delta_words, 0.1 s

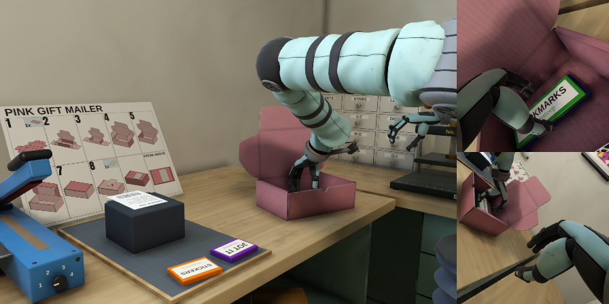R 486 158 1057, -38 90 22, -89 -42 17, 36, tips 13 15 105, 18 63 106, 4 63 105. L 203 276 977, 0 100 0, 48 0 -87, 53, tips 12 -7 104, 18 -72 105, 4 -72 105. Base. Camera 1118, 0 17 98, 100 -1 0

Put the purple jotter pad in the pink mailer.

R right 0 open 1t500500500i500500500m500500500 L left 1 up 33 near 1 tipaway 0t500500500i500501500m500500500 B500500500
